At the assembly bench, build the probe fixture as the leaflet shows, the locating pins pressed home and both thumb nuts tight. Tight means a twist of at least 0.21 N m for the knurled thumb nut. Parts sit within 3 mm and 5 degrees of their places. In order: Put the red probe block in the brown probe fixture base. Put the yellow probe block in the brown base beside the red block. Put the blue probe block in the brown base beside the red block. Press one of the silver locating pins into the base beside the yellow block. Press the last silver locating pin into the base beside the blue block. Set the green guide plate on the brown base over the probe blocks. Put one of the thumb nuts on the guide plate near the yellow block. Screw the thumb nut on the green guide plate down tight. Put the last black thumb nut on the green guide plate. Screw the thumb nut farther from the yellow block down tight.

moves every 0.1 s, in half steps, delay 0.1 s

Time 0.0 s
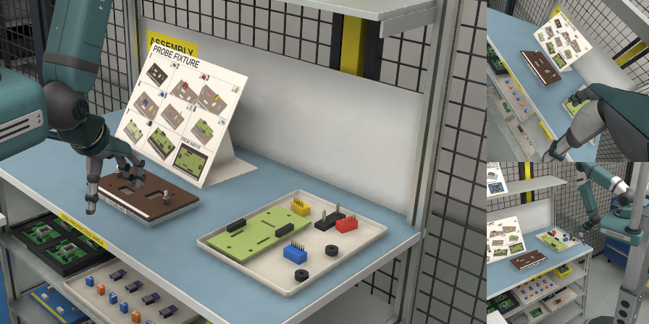C525 R447636507499600500550500587096t515488623i521606624m504606625e450500505

hold
R508494501502502500500
R523488503504506497500
R547474506507514495500
R574462508509520495500
R591452504513526492500
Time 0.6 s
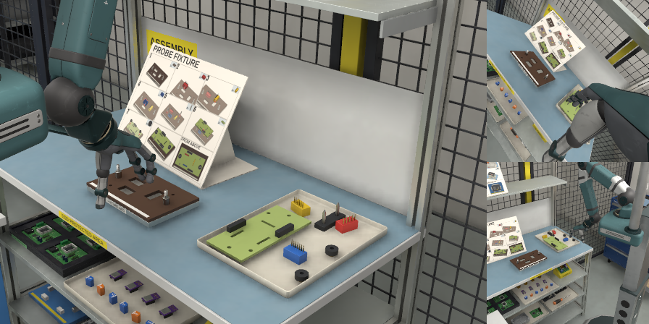C525 R453632508502600504555496583096t515488623i521606624m504606625e453498502

R600448496515528490500
R601448488515530490500
R602448480517532492500
R601450470519536491500
R597452460519536491500
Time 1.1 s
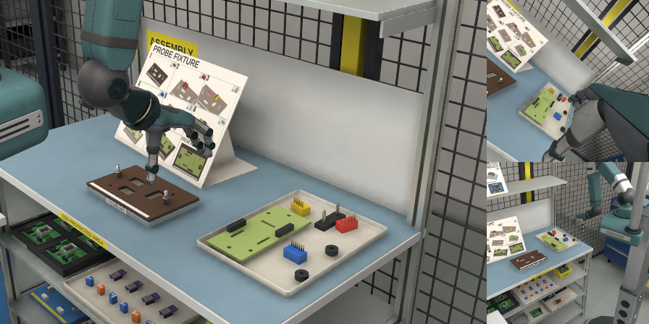C525 R481618505513598517576479561096t515488623i521606624m504606625e464485484

R596454452521538491500
R593456445523540493500
R588458437525542492500
R585458432527542494500
R581460426527542494500
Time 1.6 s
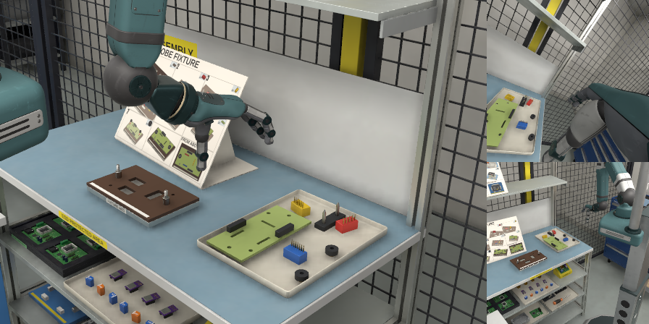C525 R505606492527592530590465525096t515488623i521606624m504606625e470480468

R576462421530542496500
R570464420530542496500
R565464416532542496500
R563462413532542498500
R560460409532540500500
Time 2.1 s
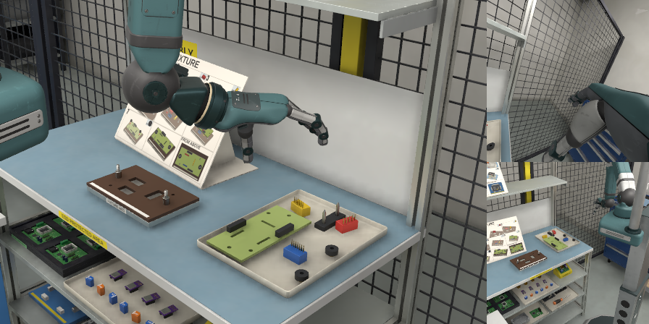C525 R521597474541582541591462485096t515488623i521606624m504606625e473478455

R558456407530538500500
R556452407527536502500
R552446410525534503500
R546440411523532505500
R539434414519530505500
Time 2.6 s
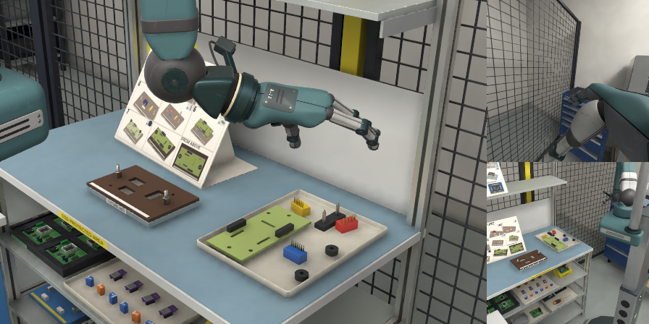C525 R535584452554571545581471448096t515488623i521606624m504606625e468471441

R531428417515526508500
R523438432511520507500
R514454452507514505500
R508474473503508504500
R504490485
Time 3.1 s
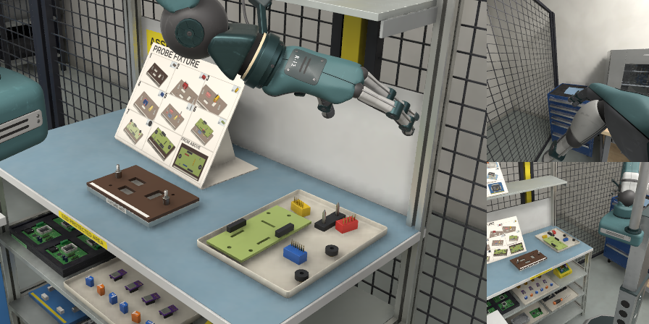C525 R542569435558570542571483431096t515488623i521606624m504606625e452460434

hold
R500500498
hold
R500502500
R500510500e500510500
R500520500e500520500
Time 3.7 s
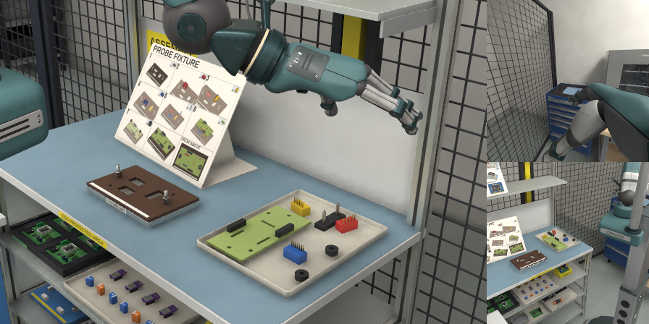C525 R542569435558570542570483431096t515488623i521606624m504606625e452460434

R500528500e498530500
R500536500e498536500
R500544500e502544500
R500554500e510550499
R500554502e512550498
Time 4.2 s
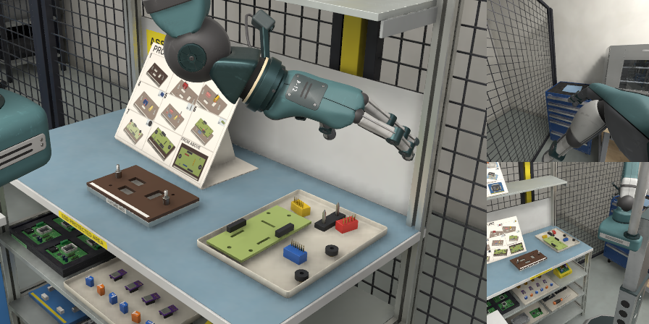C525 R542580435558570542570483431096t515488623i521606624m504606625e453471434

R500548502e506546499
R500542500e500542500
R498540500e496542501
R500542500e498542500
R500544500e500544500
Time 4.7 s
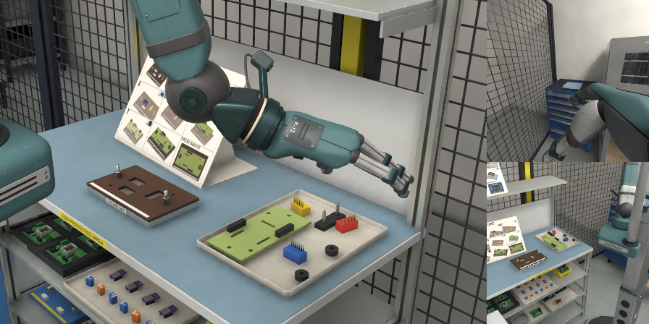C525 R542591435558570542570483431096t515488623i521606624m504606625e454480434

R500546500e502544500
R500544500e500544500
R500540500e498542500
R500542500e500542500
R500542500e500542500
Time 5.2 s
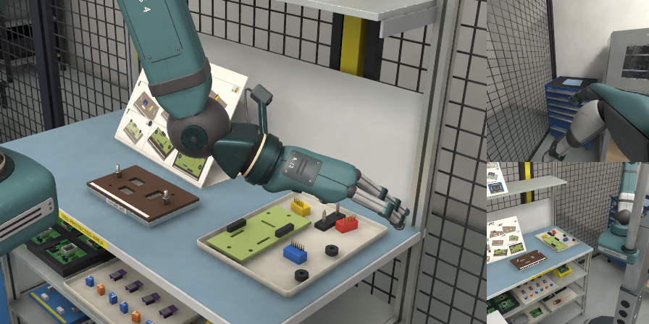C525 R542602435558570542570483431096t515488623i521606624m504606625e454491434

R500540500e498542500
R500540500e498542500
R498542500e498542500
R500542500e500544500
R500542500e500542500
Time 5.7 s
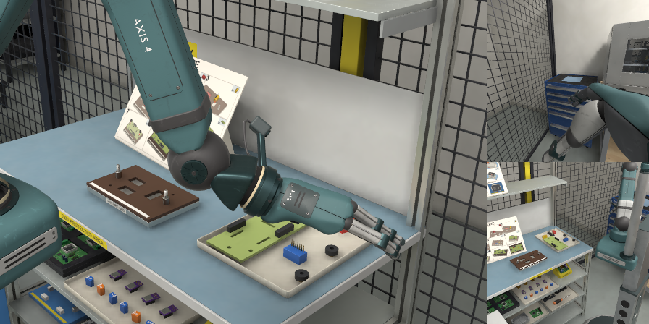C525 R542614435558570542570483431096t515488623i521606624m504606625e453504434

R500542500e500542500
R500544500e502544500
R500544500e500544500
R500544500e500544500
R500542500e500544500
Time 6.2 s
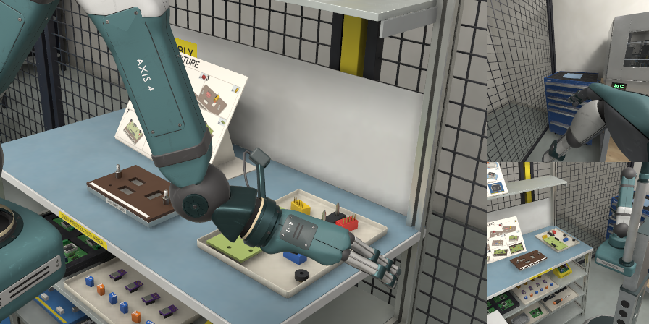C525 R542624435558570542570483431096t515488623i521606624m504606625e454513434

R500542500e500542500
R500536500e494540501
R500528500e486536502
R500518500e490524501
R500510500e496512501
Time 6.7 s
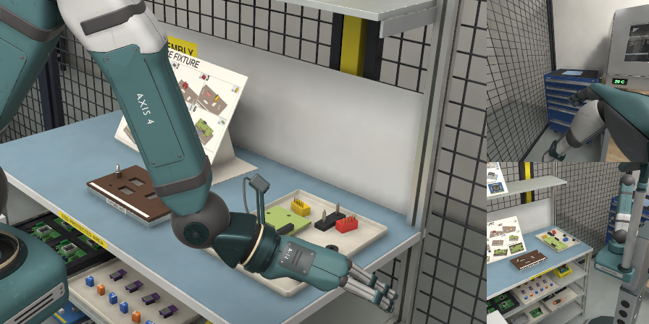C525 R542633435558570542570483431096t515488623i521606624m504606625e452524434

hold
R500502500
hold
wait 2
Ri499500500m500496500
Ri497500500m500476497
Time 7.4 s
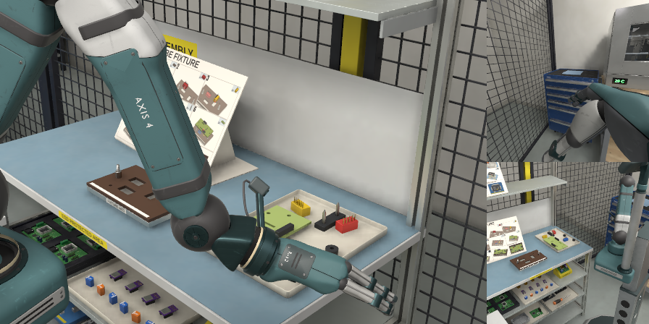C525 R542634435558570542570483431096t515488623i521606624m504606625e452525434

Ri496500500m501450480
Ri495500500m502446456
Rm501467457
Rm501488474
hold
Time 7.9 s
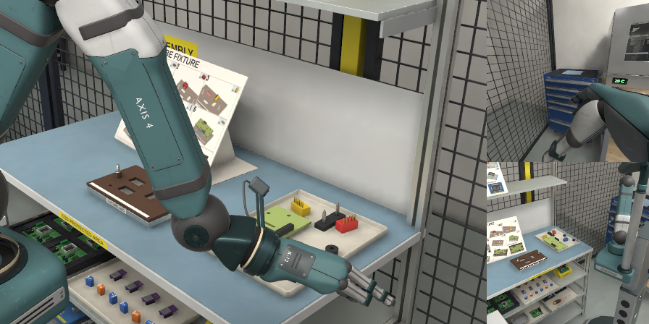C525 R542634435558570542570483431073t515488623i516605624m505546586e452525434

Rm501499495
hold
Rm500500497 B500500501
B500500506
B500500515
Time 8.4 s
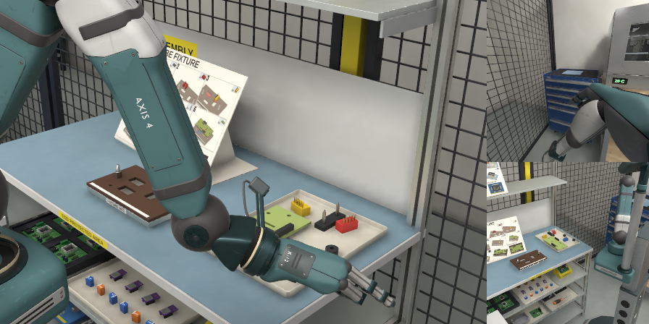C525 R542634435558570542570483431072t515488623i515605624m506544575e452525434

B500500525
B500500535
R500500502 B500500544
B500500552
B500500559
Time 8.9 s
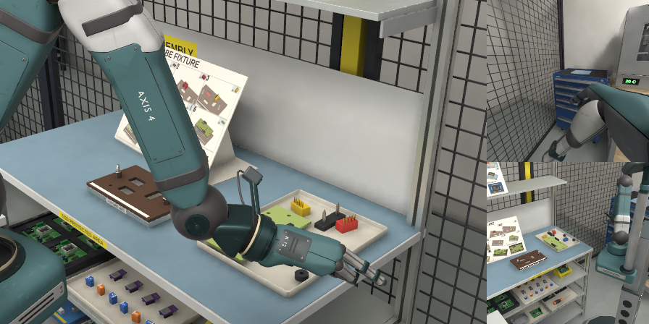C525 R540634448554570547577483438072t515488623i515605624m506544574e451525439

R498500500 B500500567
B500500573
B500500577
R500500502500500500500 B500500581
B500500584
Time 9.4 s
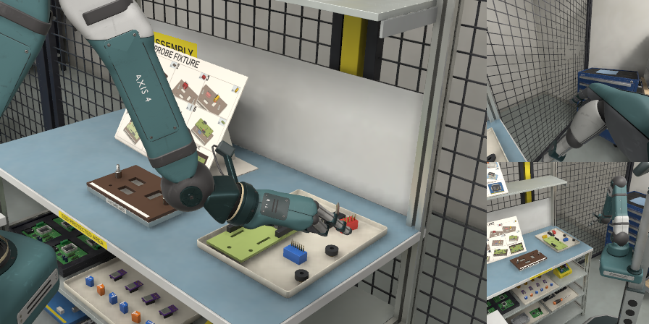C525 R531634480541570559589483459072t515488623i515605624m506544574e446525449

B500500586
B500500586
B500500585
B500500583
B500500580
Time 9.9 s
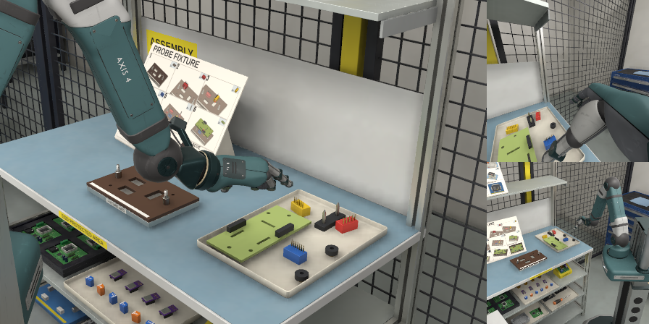C525 R505634519519570569598483490072t515488623i515605624m506544574e434525462

B500500577
B500500571
B500500566
R500500500 B500500558
B500500550
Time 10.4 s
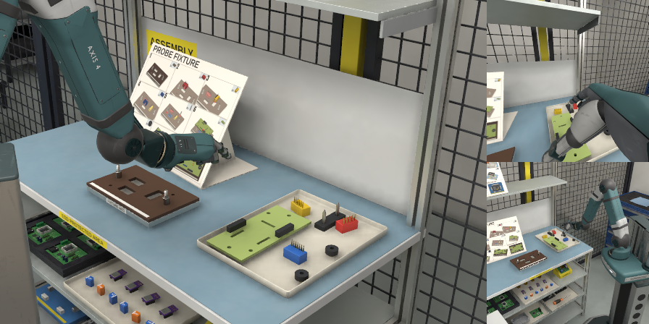C525 R480634540502570572598483514072t515488623i515605624m506544574e426525468

B500500542
R500500500 B500500533
B500500523
R502500500 B500500514
B501500503
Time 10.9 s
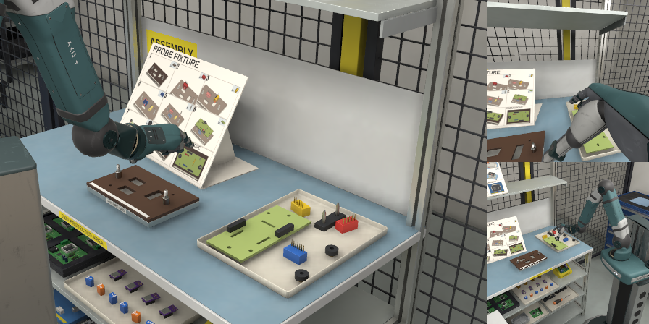C525 R463634549492570571595483527072t515488623i515605624m506544574e420525470

B507500490
R500500500 B517500474
B528499459
R500502502 B537498446
B544497436
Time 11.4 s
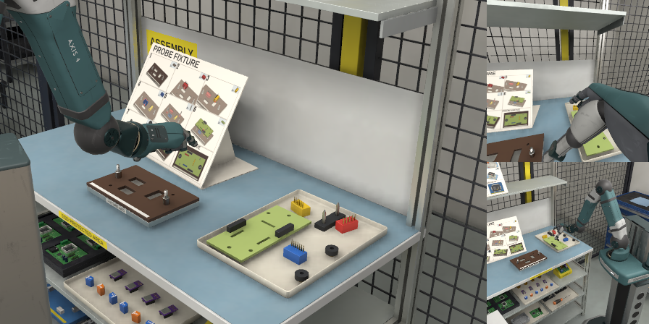C525 R467634551496570572596483522072t515488623i515605624m506544574e419525475

R502500500500500500500 B549497429
B552496426
R502500500 B553496423
B552496426
B548497432
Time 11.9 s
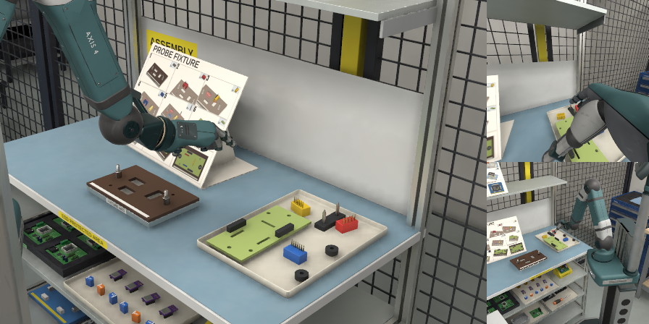C525 R487634554515570570598482497072t515488623i515605624m506544574e421525492

B543497440
R500500500 B535498450
B527499463
B516499478
R498498498
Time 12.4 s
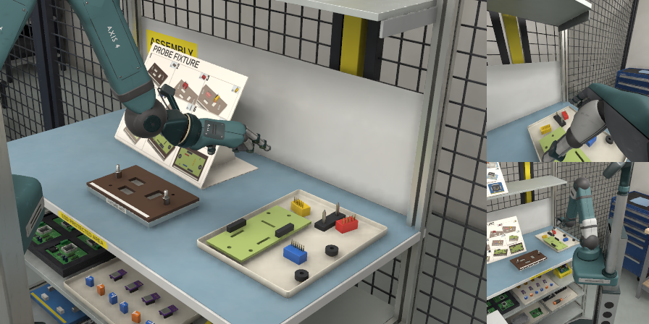C525 R503634553528570566596483477072t515488623i515605624m506544574e426525506

R498498498
hold
hold
hold
hold
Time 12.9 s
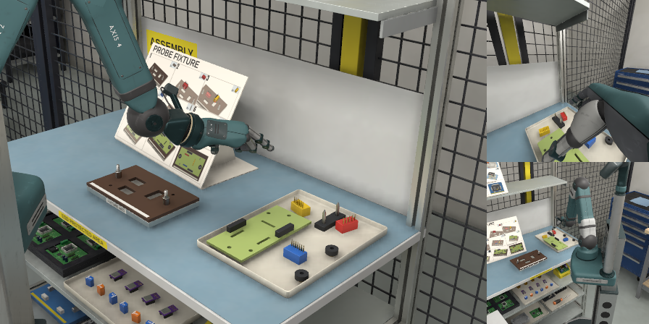C525 R504634553529570565595483476072t515488623i515605624m506544574e427525507

hold
hold
hold
hold
R502500500t500501501i500498501
R508498503497498496500t500512502i500483502
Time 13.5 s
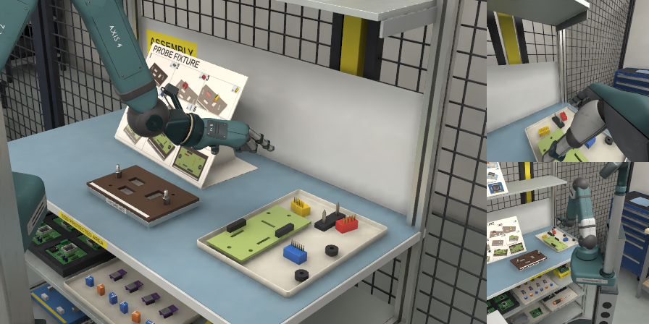C525 R504634553529570565595483476072t515488623i515605624m506544574e427525507

R519496505493496491500t500512501
R538494509486492484500t500513501i500488500
R552492511481490478500t500508500i500491499
R560492514479490477500i500496500
R564492513476490475500t500503498i500495500
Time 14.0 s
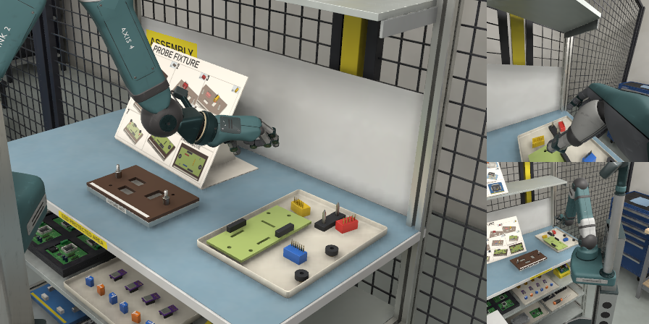C525 R513633555534573559594469484045t515504626i515585625m506544574e430527508

R567492515475490477500t500508499
R569492515471490480500t500508500i501489499m500500499
R569492515470490486500t500503500i500499500m500499500
R567494515467490492500t500510499i500491499m500500499
R565498515466488501500t500501500i500504500m500500501
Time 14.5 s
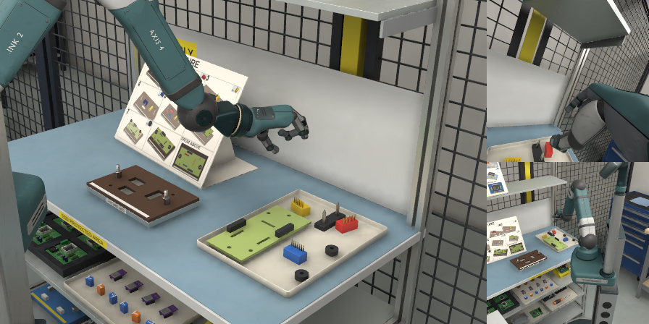C525 R531631558541580544588453503035t515511624i516578625m506543574e437532510

R560498514466488505500i500504500
R556498512467488511500
R554498511468488515500
R550502511470488516500
R548502512470488518500
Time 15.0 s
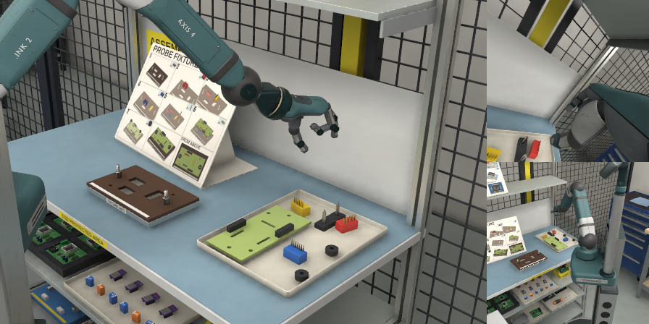C525 R545632561530593522590465526035t515512624i515581625m506544575e442536512

R546504512472486520500
R546504510472486520500
R546510510474486520500
R546520512474484520500
R544540512476484519500
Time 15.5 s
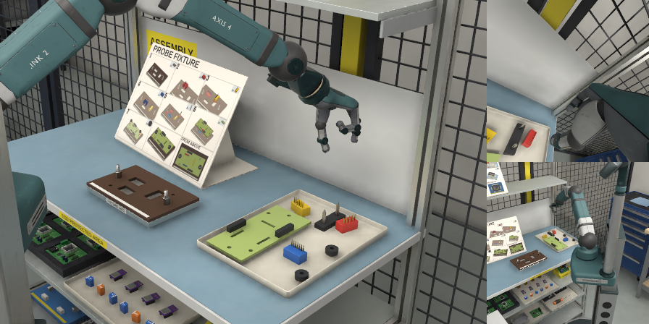C525 R557634563511599501590489543035t515512624i515581625m506544575e451546515

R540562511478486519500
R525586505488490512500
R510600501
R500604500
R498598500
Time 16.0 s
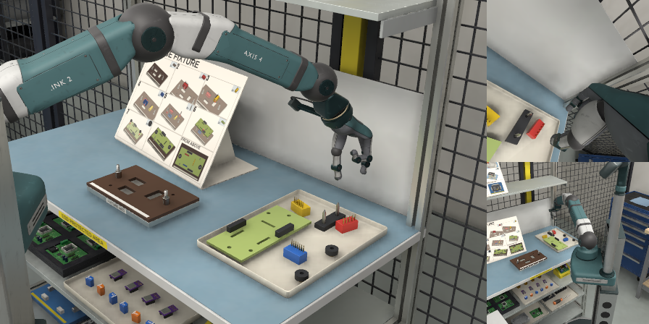C525 R563656564500599489586505551035t515512624i515581625m506544575e464569521

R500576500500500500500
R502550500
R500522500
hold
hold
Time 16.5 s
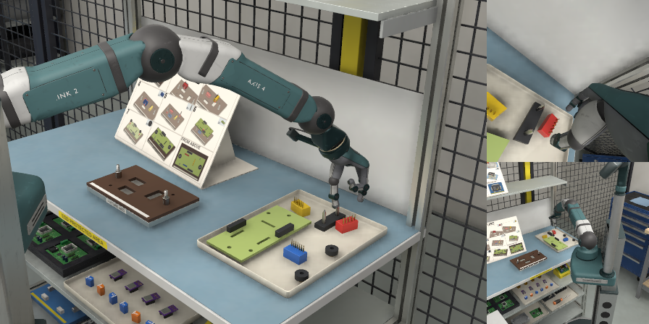C525 R563668564500599489586506551035t515512624i515581625m506544575e466576522

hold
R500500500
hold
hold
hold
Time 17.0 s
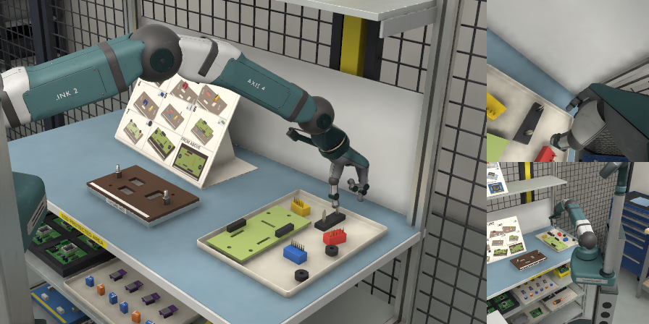C525 R563668564500599489586505551035t515512624i515581625m506544575e466576522

R500486500
R497472496
R484464474500502500500
R469472448500504500500
R461492435500506498500
R461518437500506500500
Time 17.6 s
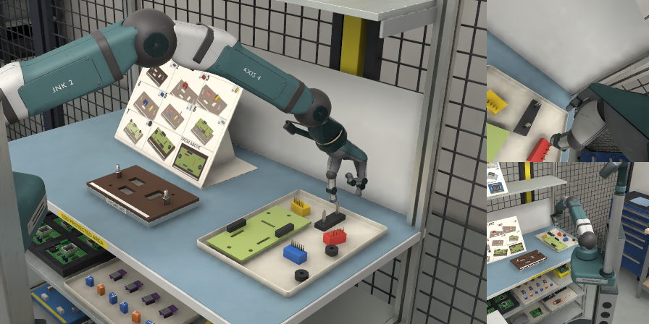C525 R560662559501599489587505549035t515512624i515581625m506544575e464567519

R476532459
R492532483
R500520498
R500508500500500500500
hold
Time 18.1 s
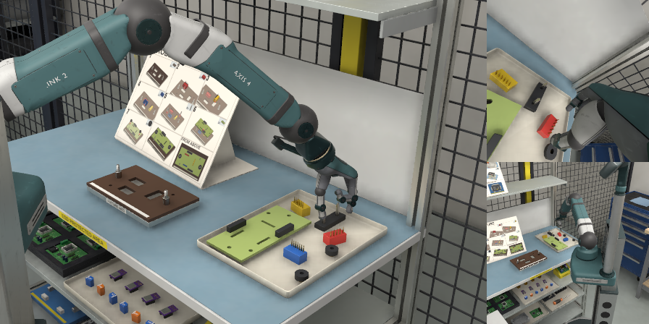C525 R554668550501599488588505547035t515512624i515581625m506544575e463562516

hold
R500514500
R500532500t500501500i500499500
R500548500t500505500i500495500m500500499
R500554500t500503500i500497500
